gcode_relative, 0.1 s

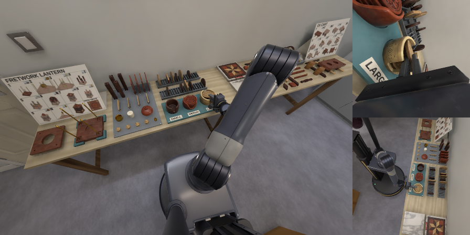R 512 -207 878, 93 11 -34, 34 4 94, 8. Base. Head -12 57. Camera 9 138 1486, 53 -11 -84, -20 -98 0

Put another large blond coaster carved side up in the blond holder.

G91 G1 X0.8 Y-0.3 Z-1.7 A0.0 B0.0 C0.0 S0.0
